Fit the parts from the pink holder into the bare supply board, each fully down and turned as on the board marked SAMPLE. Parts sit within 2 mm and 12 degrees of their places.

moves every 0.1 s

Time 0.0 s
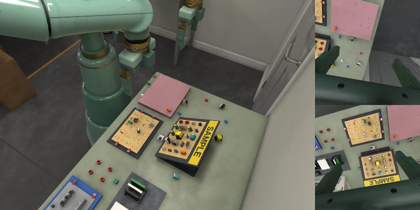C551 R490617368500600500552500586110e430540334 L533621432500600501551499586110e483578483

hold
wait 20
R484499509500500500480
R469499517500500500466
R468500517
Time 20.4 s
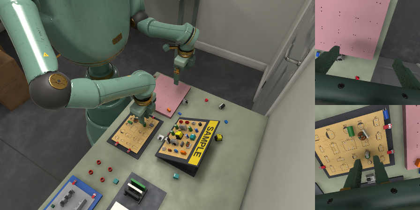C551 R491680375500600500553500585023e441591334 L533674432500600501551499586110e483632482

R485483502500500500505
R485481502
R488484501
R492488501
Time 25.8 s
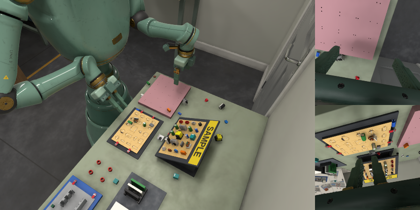C551 R470671382560571463553500585018e391615348 L533674432500600501551499586110e483632482

hold
R500500500500501500500
hold
hold
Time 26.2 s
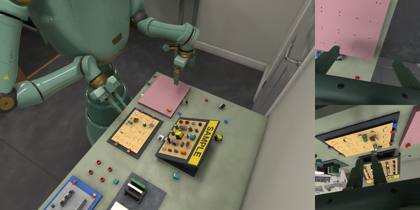C551 R470671382559571462555499584018e391615349 L533674432500600501551499586110e483632482

R502508499
R504516498
R505519497
R504519497
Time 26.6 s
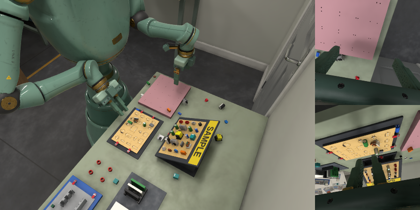C551 R471677381559571462555500584018e392617350 L533674432500600501551499586110e483632482

R503517497
R503515497
R503511498e507501499
R502507500
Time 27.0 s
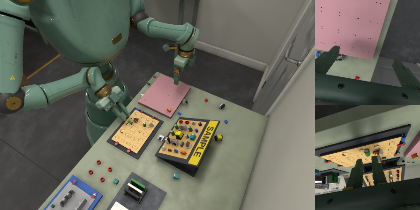C551 R473684380559571462555500584018e395618350 L533674432500600501551499586110e483632482

R501503500
hold
hold
R501503499500500500503
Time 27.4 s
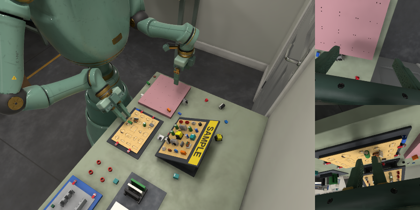C551 R473684380559571462555500584018e395618350 L533674432500600501551499586110e483632482

R503506498
R504507498500500500495
R504507498
R504506498
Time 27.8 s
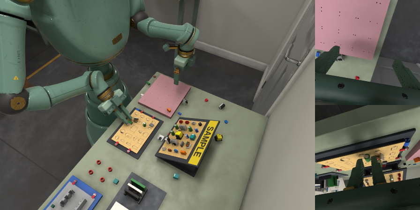C551 R474688379559571462555500584016e397619351 L533674432500600501551499586110e483632482

R504505498
hold
hold
hold
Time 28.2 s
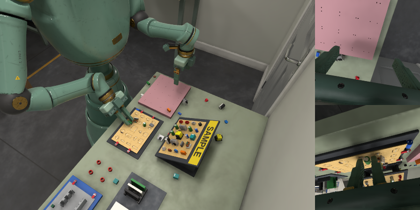C551 R475689378559571462555500584016e398619351 L533674432500600501551499586110e483632482

R500500500
R500500500500500500495
hold
R500500500500500500497
hold
R500499501500500500497
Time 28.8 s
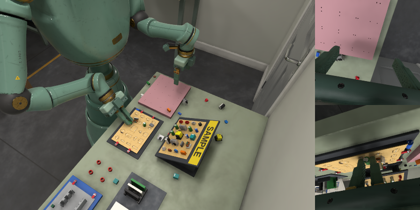C551 R476689378559571462555500584012e398619351 L533674432500600501551499586110e483632482

R500499501500500500497
R500500500500500500497
R500500500500500500497
R500500500500500500497
R499498500500500500497
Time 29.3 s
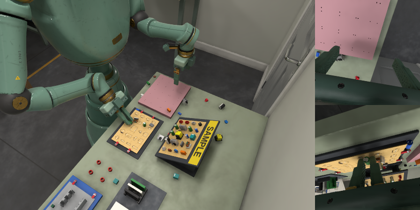C551 R476689378559571462555500584011e398619351 L533674432500600501551499586110e483632482

R499492500500500500497
R500486501501501500497
R500489501505504502497
R499495501510507504497
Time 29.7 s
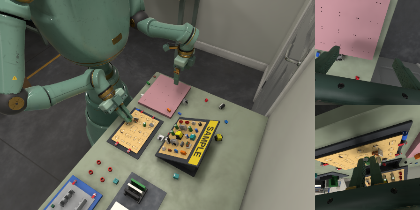C551 R475685378556574463558496581011e396618350 L533674432500600501551499586110e483632482

R499499500513508505497e502495493
R499499500514508505497
R499499500513508506497
R499499500513508506497
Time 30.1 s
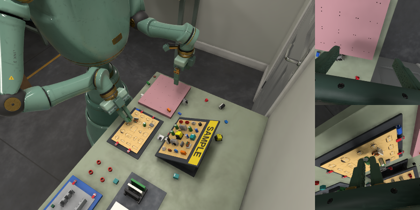C551 R475684378546585473568486572011e397616348 L533674432500600501551499586110e483632482

R499500500513509505497
R499500500514509505497
R499499500514508505497
R500499500513508506497
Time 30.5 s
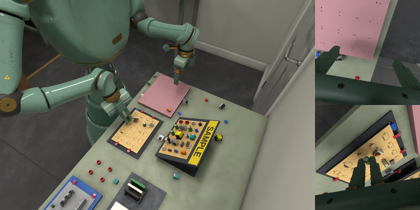C551 R475684378536592486578478558011e397614345 L533674432500600501551499586110e483632482

R499500500513508506497
R499499499513508505497
R499499499514508505497e504491490
R499500500514508506497
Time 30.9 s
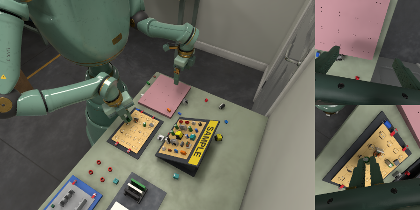C551 R474684378528596502587474543011e399611342 L533674432500600501551499586110e483632482

R500499500513508506497
R499498500513508505497
R499499499513509505497
R499500498513509506497
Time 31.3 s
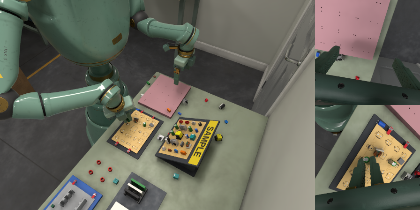C551 R474684377521596518593475525011e400608339 L533674432500600501551499586110e483632482

R499500498514508506497
R500499499514508505497
R500499500513508505497
R499499500513508505497
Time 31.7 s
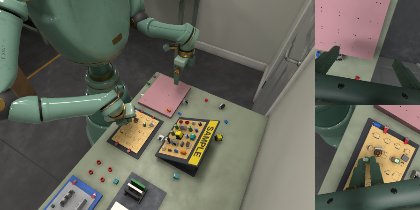C551 R474684377517592535597479509011e400607337 L533674432500600501551499586110e483632482

R499499499513508505497
R499500498513509505497
R499500499514509505497
R498500500514508506497
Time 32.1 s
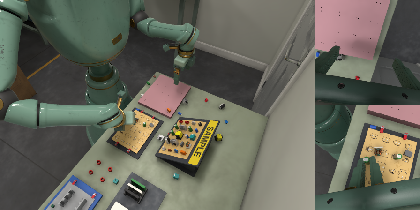C551 R474684376516585551599486492011e400606337 L533674432500600501551499586110e483632482

R499499499513508506497
R500499499513508505497
R499500499514508505497
R499501499512508505497
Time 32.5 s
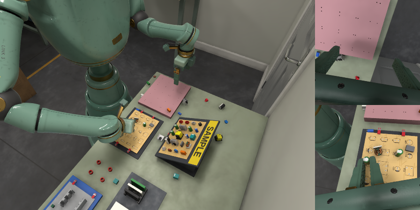C551 R473684375516574565598498478011e401607338 L533674432500600501551499586110e483632482

R499506500507505503497
R499510501503502501497
R499507501
hold
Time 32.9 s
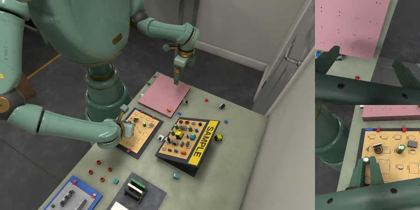C551 R473687375517571568597500475011e402609339 L533674432500600501551499586110e483632482

hold
R500500500
hold
R500501500499499500500
R500502500
hold
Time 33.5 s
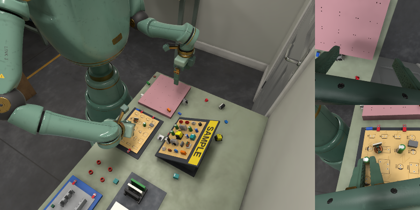C551 R473688375517572568597500476011e402609340 L533674432500600501551499586110e483632482

R500501501
R500502501
R500502500
R500502500
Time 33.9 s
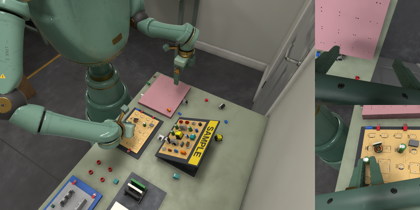C551 R473689375517572568597500476011e403610340 L533674432500600501551499586110e483632482

R500502500
R500502500
R500502500
hold
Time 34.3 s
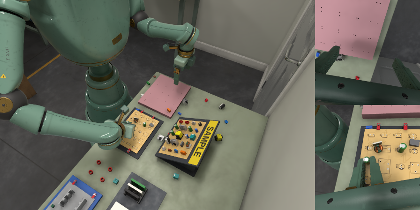C551 R473689375517571568597500476011e403610340 L533674432500600501551499586110e483632482

hold
R500501500499500500514
R500501500499500500506
R500500501500500499495
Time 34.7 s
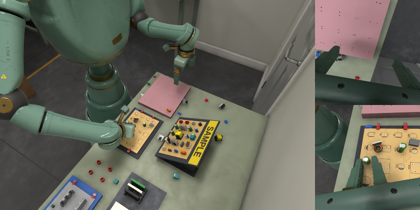C551 R473690375517572568597500476019e403610340 L533674432500600501551499586110e483632482

hold
R500499500500500500497
hold
R500500500
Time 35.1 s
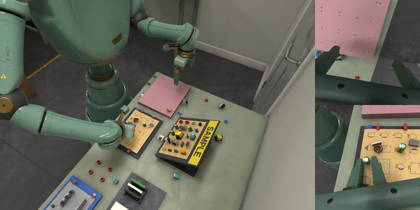C551 R473689375517572568597500476017e403610340 L533674432500600501551499586110e483632482

hold
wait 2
R497485492
R495472485500499499500
R497479489499495495500
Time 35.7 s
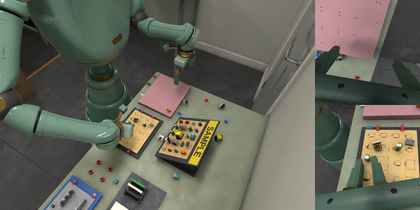C551 R472684372517572568597499476017e400607337 L533674432500600501551499586110e483632482

R500492496498490491504
R502498500498488489500
R503498501497488488500
R502498501497488488500
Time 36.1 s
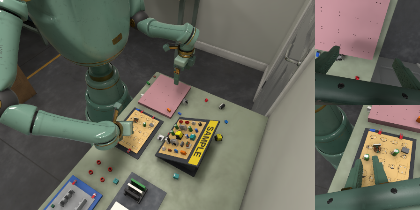C551 R473681371517572568598483493021e400606337 L533674432500600501551499586110e483632482

R502498501497488489500
R502499501497488489500
R502498501497487488503
R501498500497488488500
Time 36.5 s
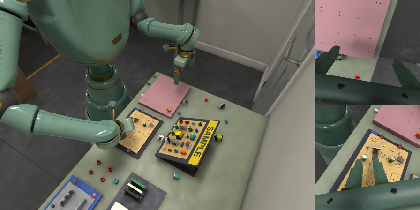C551 R474680372517572567593466512023e400607338 L533674432500600501551499586110e483632482

R501498500498488489500
R501499500498488489496
R501499500497488489500
R501498500497488489500
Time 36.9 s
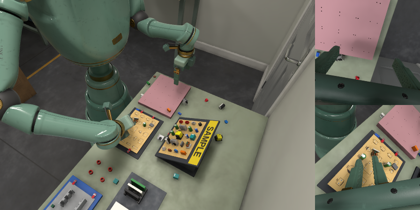C551 R474680372517572568582452530020e400608339 L533674432500600501551499586110e483632482

R501498501497488488500
R501498501497488488500
R501498500497488489500
R502499501497487489500
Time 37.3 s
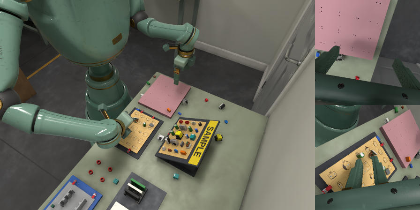C551 R475679372517572568565440547020e399609339 L533674432500600501551499586110e483632482

R502499501497488488505
R502498500497488488500
R501498500497488489497
R501499501497488489500
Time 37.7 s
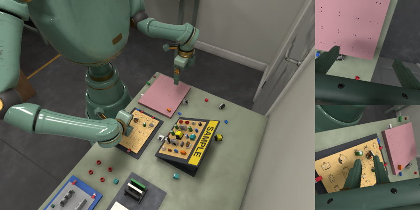C551 R475678372517572567544433560022e400609340 L533674432500600501551499586110e483632482

R501499501498488489500
R501499500498488489500
R501499500497489489500
R501499501498493493500
